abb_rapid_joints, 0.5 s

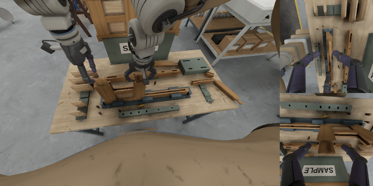R joints 121 0 -104 106 -70 12 107, 383 -45 254, 21 3 -98, 0 100 3, 84, tips 0 -51 146, 0 50 147. L joints 133 14 -113 106 -68 34 0, 378 147 312, 0 2 -100, 100 -1 0, 37, tips 0 27 146, 0 -26 146. Torso joints 518. Base. Camera 110 -8 610, 47 -7 -88, -13 -99 0
T_ROB_R: MoveAbsJ [120.9,-0.3,-104.4,106.1,-69.7,11.7,107.0], vmax, fine, tool0;
T_ROB_R: g_MoveTo 84.0;
T_ROB_R: Set_thumb [0.0,-50.5,146.2];
T_ROB_R: Set_index [0.0,50.1,146.6];
T_ROB_L: MoveAbsJ [133.0,14.0,-112.7,106.5,-68.5,34.4,0.2], vmax, fine, tool0;
T_ROB_L: g_MoveTo 36.6;
T_ROB_L: Set_thumb [0.0,27.0,145.6];
T_ROB_L: Set_index [0.0,-26.3,146.5];
Set_torso [518.3];
Set_base [0.0,0.0,0.0];

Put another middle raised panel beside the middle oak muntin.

T_ROB_R: MoveAbsJ [131.7,8.0,-106.4,103.9,-69.8,31.2,96.5], vmax, fine, tool0;
T_ROB_R: g_MoveTo 83.9;
T_ROB_R: Set_thumb [0.0,-50.3,146.2];
T_ROB_R: Set_index [0.0,50.3,146.8];
T_ROB_L: MoveAbsJ [127.8,25.8,-119.7,108.4,-63.8,26.5,-9.3], vmax, fine, tool0;
T_ROB_L: g_MoveTo 38.4;
T_ROB_L: Set_thumb [0.0,28.0,145.5];
T_ROB_L: Set_index [0.0,-27.3,146.5];
Set_torso [516.6];
